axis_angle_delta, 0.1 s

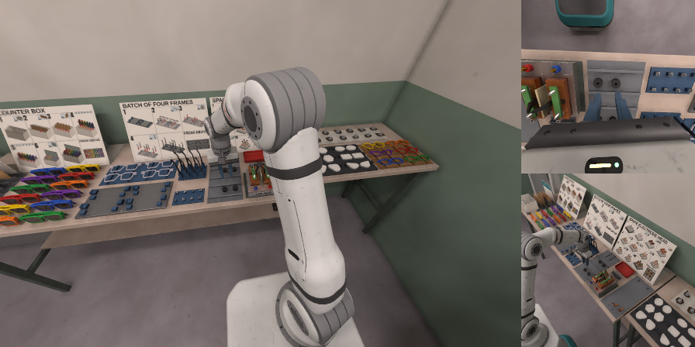R 535 190 104, 0 0 -100, -11 99 0, 24. Base. Camera 4 137 616, 70 -12 -70, -17 -99 0

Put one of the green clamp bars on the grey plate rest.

position: 0.2 -4.7 2.3; rotation: 0.00 -0.01 -1.00 2.3
base: 0.0 0.0 0.0
